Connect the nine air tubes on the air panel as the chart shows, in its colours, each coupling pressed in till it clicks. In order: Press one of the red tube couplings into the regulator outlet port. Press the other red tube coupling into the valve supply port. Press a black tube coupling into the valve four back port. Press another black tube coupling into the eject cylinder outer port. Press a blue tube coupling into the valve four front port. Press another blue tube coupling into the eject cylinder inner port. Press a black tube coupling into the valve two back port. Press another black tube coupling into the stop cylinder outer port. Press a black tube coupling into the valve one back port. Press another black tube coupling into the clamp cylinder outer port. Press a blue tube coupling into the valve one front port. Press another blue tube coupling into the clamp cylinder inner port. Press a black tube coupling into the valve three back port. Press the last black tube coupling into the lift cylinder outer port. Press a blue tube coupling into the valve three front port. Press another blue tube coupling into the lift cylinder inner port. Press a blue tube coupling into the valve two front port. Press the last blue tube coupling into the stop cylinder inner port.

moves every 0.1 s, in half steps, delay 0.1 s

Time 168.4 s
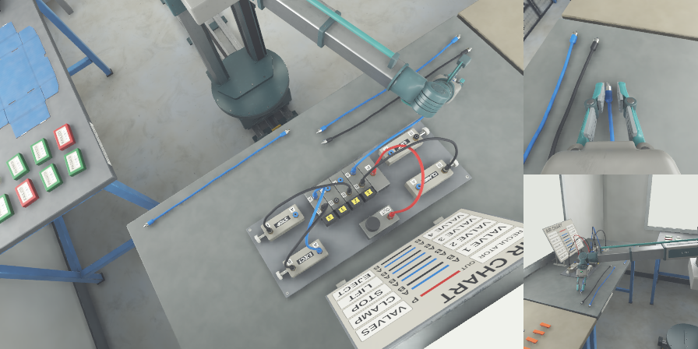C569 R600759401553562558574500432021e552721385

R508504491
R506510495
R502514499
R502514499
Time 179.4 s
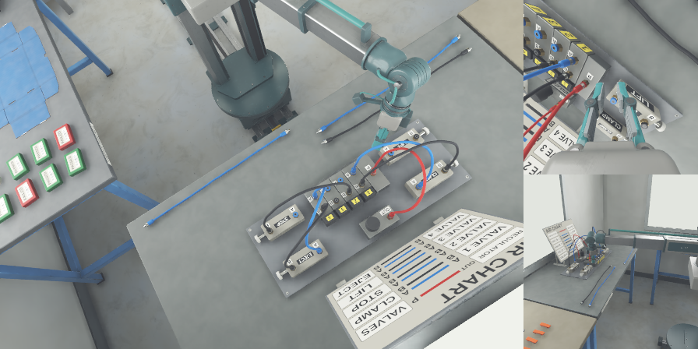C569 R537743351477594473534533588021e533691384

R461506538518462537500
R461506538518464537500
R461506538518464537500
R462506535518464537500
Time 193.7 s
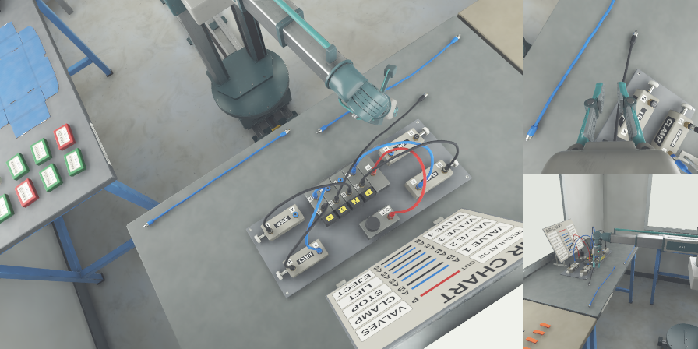C569 R548744375536586536587482454021e513696375

R563514531550518491500
R560520531548518491500
R557526530543516492500
R546532527535512494500
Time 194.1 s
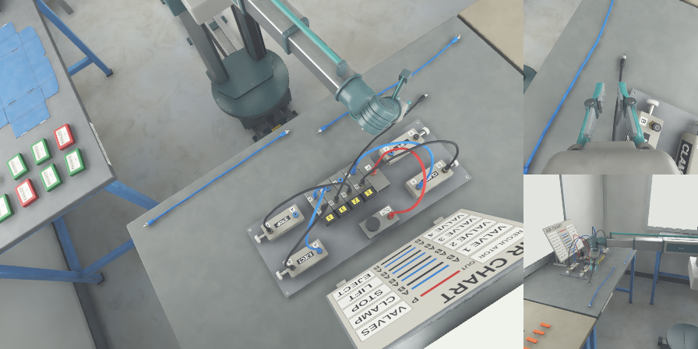C569 R558746380544572553582492443021e518704370

R534532521525508495500
R520526514
R509516508
R505508503503502500500
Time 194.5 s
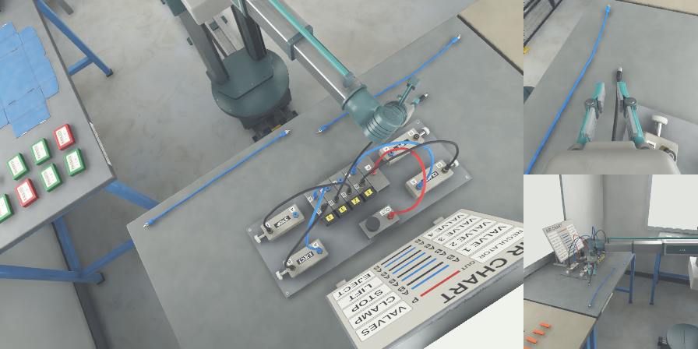C569 R564751383549562561578500438021e521714369

hold
hold
hold
hold
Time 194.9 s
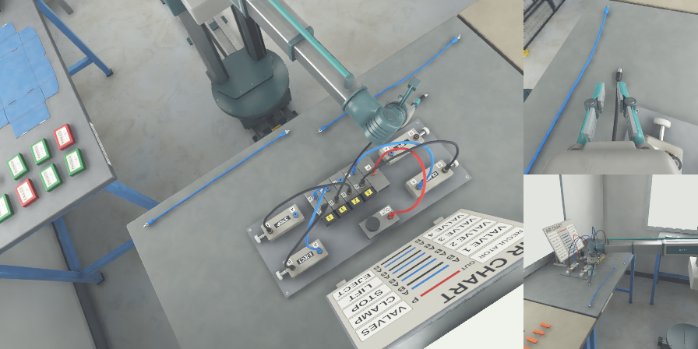C569 R565752384549561562578500437021e522715369

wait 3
R499502498
hold
hold
R505502503500502500500
R513504510498506501500
R530510520497512503500
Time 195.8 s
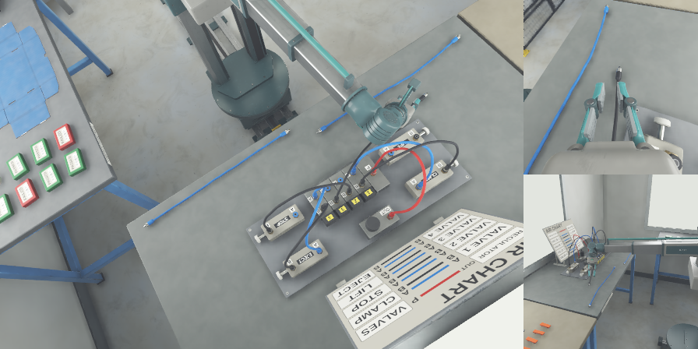C569 R565752384550561561578500437021e522715369

R543516529495516504500
R551526533494520505500
R552532534494520505500
R543536526495516504500
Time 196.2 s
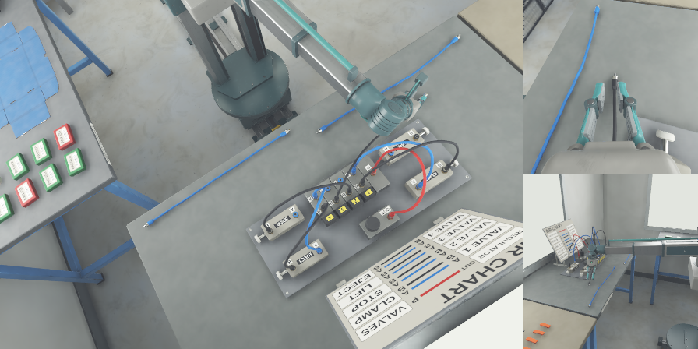C569 R571755388553564556572500431021e525716375

R530534520497512503500
R517530511
R510524505
R504516502498502501500
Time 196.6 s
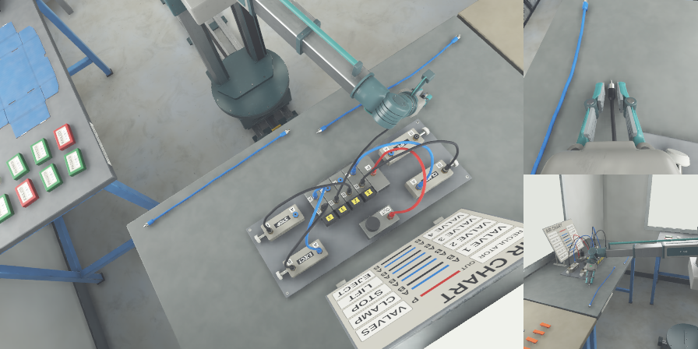C569 R576760391556566551568500426021e528720381

hold
R501504502
hold
R501504502500500500490
R501504502500500500490
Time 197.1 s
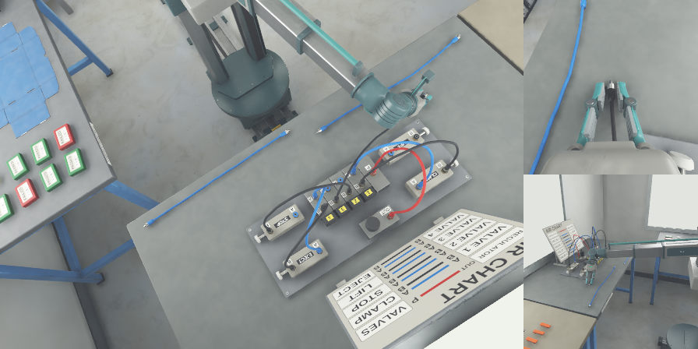C569 R576761391556566550567500426021e528721381

R500504500500500500490
hold
R500504500500500500493
R500504500500500500494
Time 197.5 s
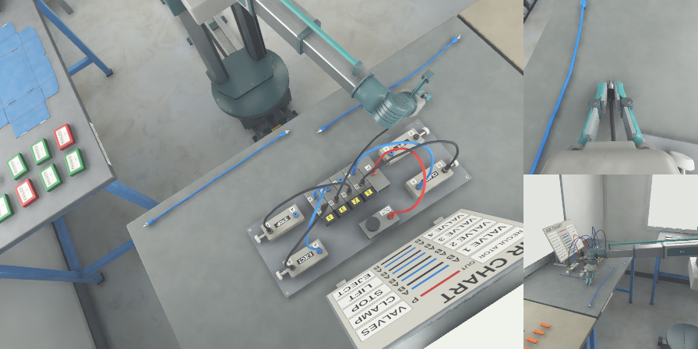C569 R576761391556566550567500426013e528721381

R500504500500500500494
hold
hold
hold
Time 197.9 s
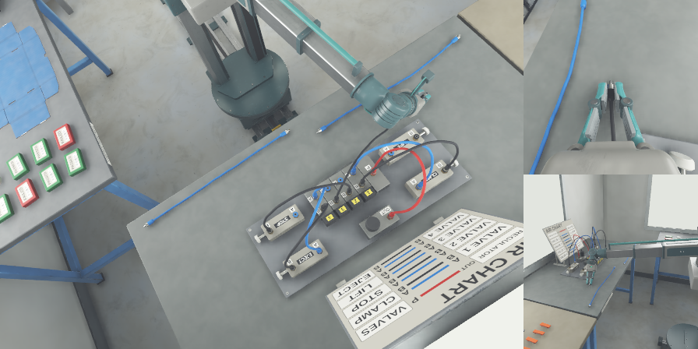C569 R576761391556566551567500426012e528721381

hold
R502496499498500501500
R502488499
R499472496493496504500
R496458493487492503500
R492452488478488505500
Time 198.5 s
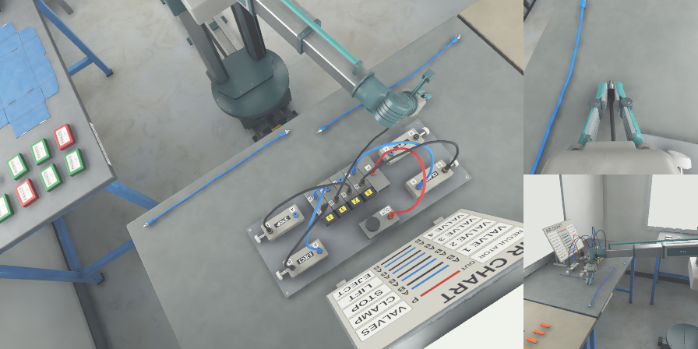C569 R576760391555567550567500426012e528719382

R491454484471484509500
R489462481467480510500
R488468479462478511500
R486476478462478511500
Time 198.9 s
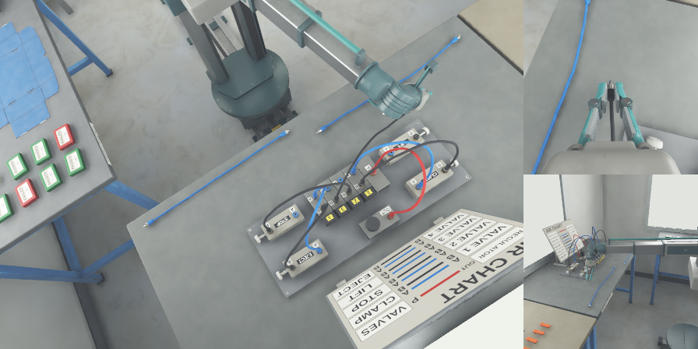C569 R575753389549575544573493432012e530709382

R488480476462478511500
R489484478462480511500
R490488479467482510500
R493492485475486508500
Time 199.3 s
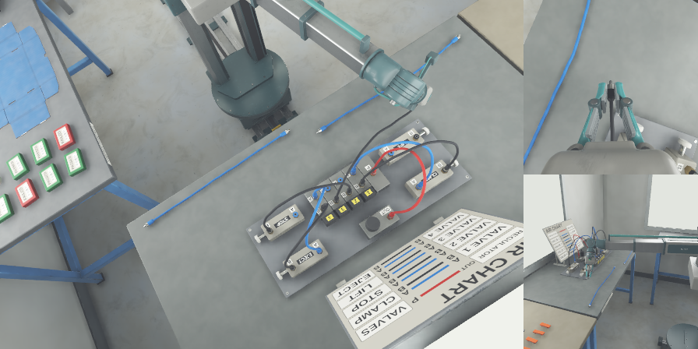C569 R573750385540585534581484443012e533701385

R495496494
hold
hold
hold
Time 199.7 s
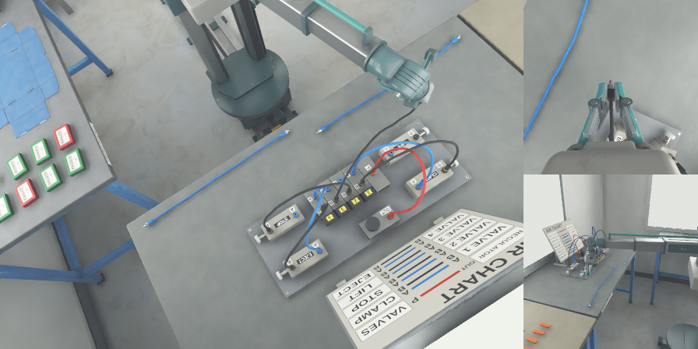C569 R572748384536590527585481450012e535698387

R496496493490494503500
R493492485478488505500
R490486479468482509500
R488484476462478511500
